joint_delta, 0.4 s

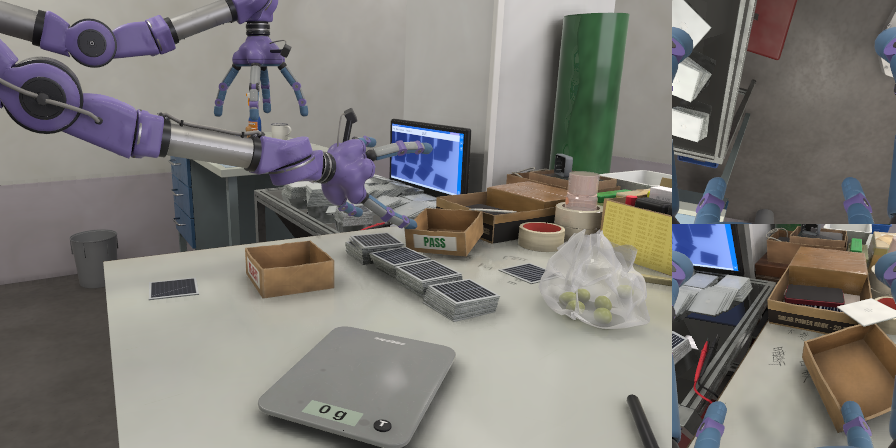R joints 50 -6 26 81 -18 55, 962 -81 131, 89 36 -27, 10 -74 -67, 195, tips 0 -110 179, 110 0 178, 0 110 179, -110 0 179. L joints 66 4 44 58 -143 123, 777 305 260, 0 0 -100, -35 -94 0, 195, tips 0 110 179, 110 0 179, 0 -110 179, -110 0 179. Camera 464 -1159 361, 32 91 -26, 94 -33 0

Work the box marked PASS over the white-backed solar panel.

R492499516471498537500t500499500i500500500m495504497r500500500
